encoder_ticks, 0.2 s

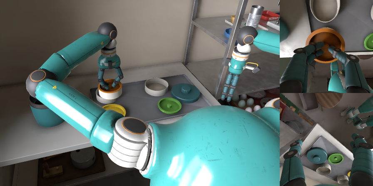R joints 105 90 -51 129 113 -100 -72, 378 -250 986, 0 0 -100, -76 64 0, 126, tips 0 -75 146, 12 74 147, -12 74 147. L joints 108 75 -58 103 -78 104 -35, 500 245 982, 0 0 -100, 0 -100 0, 11, tips 0 14 144, 12 -14 146, -12 -14 146. Torso joints 384. Base. Camera -294 301 1534, 78 -18 -60, -21 -98 2
3248,3075,1462,3512,3338,909,1227,126,0,-75,146,12,74,147,-12,74,147,3280,2907,1389,3215,1161,3232,1647,11,0,14,144,12,-14,146,-12,-14,146,384,0,0,2048

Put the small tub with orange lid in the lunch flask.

3248,3074,1462,3512,3337,908,1228,126,0,-75,146,12,74,147,-12,74,147,3271,2963,1406,3182,1166,3255,1563,0,0,-6,135,12,1,140,-12,2,140,384,0,0,2048
